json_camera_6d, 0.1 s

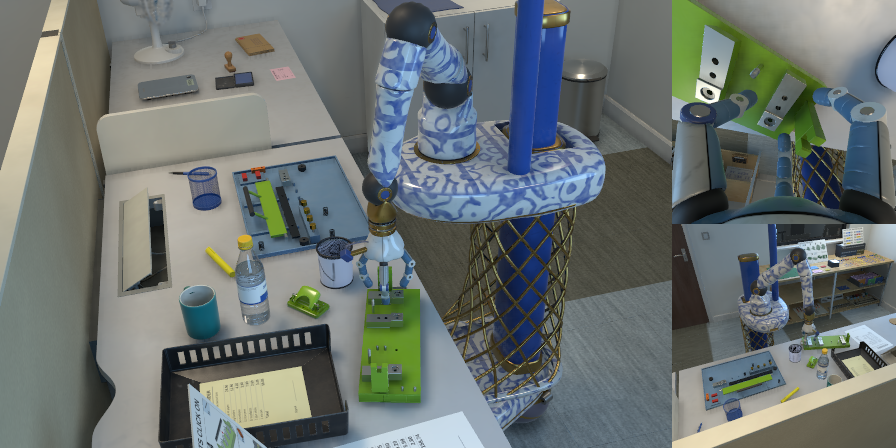R 112 141 1710, 9 86 50, 9 -51 86, 70, tips 0 -42 146, 40 22 146, -36 21 146. Base. Camera 1106, -6 -84 -54
{"arm": {"position": [0.112, 0.141, 1.710], "rotation": [-0.992, 0.027, 0.124, 0.093, -0.507, 0.857], "gripper": 0.070, "thumb": [0.000, -0.042, 0.146], "index": [0.040, 0.022, 0.146], "middle": [-0.036, 0.021, 0.146]}, "base": [0.000, 0.000, 0.000]}

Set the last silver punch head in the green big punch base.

{"arm": {"position": [0.112, 0.134, 1.706], "rotation": [-0.992, 0.028, 0.123, 0.092, -0.509, 0.856], "gripper": 0.069, "thumb": [0.000, -0.043, 0.147], "index": [0.036, 0.021, 0.146], "middle": [-0.036, 0.021, 0.146]}, "base": [0.000, 0.000, 0.000]}
